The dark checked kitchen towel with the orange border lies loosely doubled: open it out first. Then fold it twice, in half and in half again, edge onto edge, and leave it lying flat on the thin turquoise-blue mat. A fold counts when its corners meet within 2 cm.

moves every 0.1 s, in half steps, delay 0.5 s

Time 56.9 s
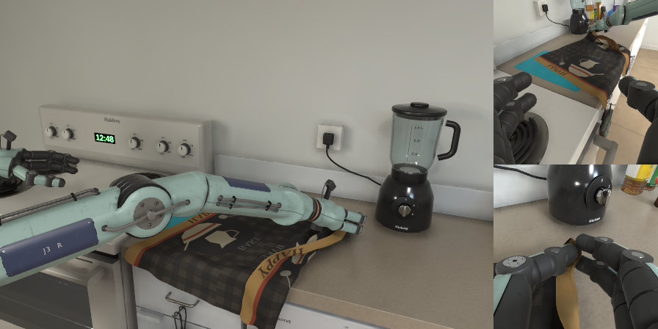C519 R577627494575540552557500418000t500491675i515509677m485509677e453580411 L378595496595527516516500401110t500567677i515435678m485435678e225565481

R515526484
R513524485
Rt500501499i500499499m500499499
R506508500t500490501i500509500m500509500
Rt500483502i500516501m500516501
Rt500483502i500516501m500516501
Ri500510501m500510501
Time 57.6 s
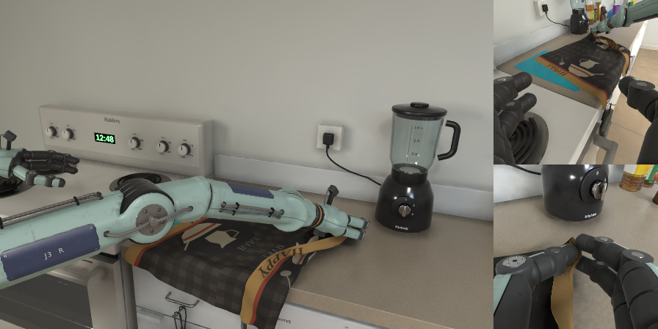C519 R579631491575540552557499418000t500491675i515509677m485509677e455582408 L378595496595527516516500401110t500567677i515435678m485435678e225565481

hold
Rt500499500
R502500504t500498500i500502500m500502500
R499484501t500498500i500503500m500503500
R497464497m500502500
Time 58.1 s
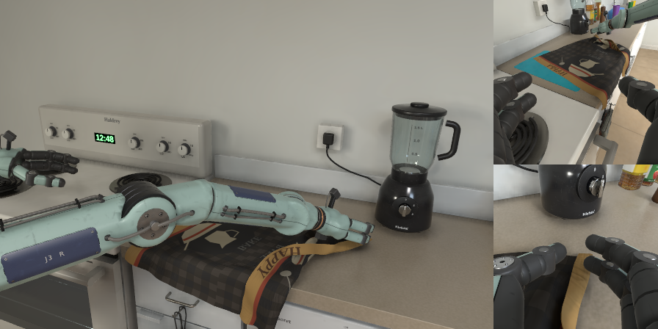C519 R580632490575540552557499418026t500475676i515523678m485523678e456582408 L378595496595527516516500401110t500567677i515435678m485435678e225565481

R490446493499500501500t500496500i500505500m500504500
R480440490496498504500t500498500i500502500m500502500
R455442487492494509500t500495500i500504500m500505500
R431450484485490516500t500499500i500501500m500502500
R411460482483488522500t500496500i500504500m500504500
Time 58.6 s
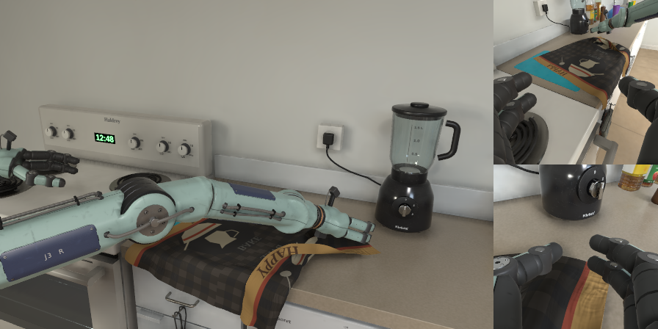C519 R579629490575540552557499418033t500471676i515527678m485527678e456580408 L378595496595527516516500401110t500567677i515435678m485435678e225565481

R403466479480486525500t500499500i500502500m500501500
R398470478479482527500t500495500i500505500m500504500e461400457
R398470478479482527500t500499500i500501500m500501500e464414456
R408476482480484525500t500496500i500504500m500504500
R423480487483486522500t500494500i500506500m500507500
